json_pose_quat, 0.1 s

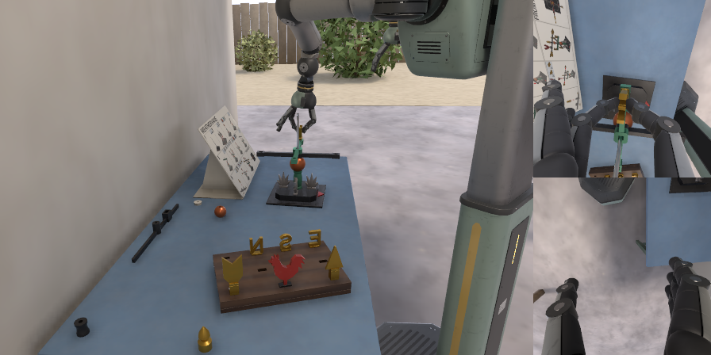R 460 -372 433, 0 0 -100, 76 65 0, 126, tips 0 -75 145, 23 74 147, 0 74 147, -23 74 147. L 603 -9 228, 13 1 -99, -77 -63 -11, 4, tips 0 13 144, 23 -89 140, 0 -9 146, -23 -79 145. Base. Camera -440 1050 609, 71 -60 -36, -65 -76 -2
{"right": {"position": [0.460, -0.372, 0.433], "rotation": [0.000, -0.421, -0.907, 0.001], "gripper": 0.126, "thumb": [0.000, -0.075, 0.145], "index": [0.023, 0.074, 0.147], "middle": [0.000, 0.074, 0.147], "ring": [-0.023, 0.074, 0.147]}, "left": {"position": [0.603, -0.009, 0.228], "rotation": [0.034, -0.900, 0.431, -0.057], "gripper": 0.004, "thumb": [0.000, 0.013, 0.144], "index": [0.023, -0.089, 0.140], "middle": [0.000, -0.009, 0.146], "ring": [-0.023, -0.079, 0.145]}, "base": [0.000, 0.000, 0.000]}

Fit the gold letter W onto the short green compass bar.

{"right": {"position": [0.459, -0.372, 0.433]}, "left": {"position": [0.603, -0.009, 0.224], "gripper": 0.000, "thumb": [0.000, -0.002, 0.137], "middle": [0.000, 0.015, 0.134]}}
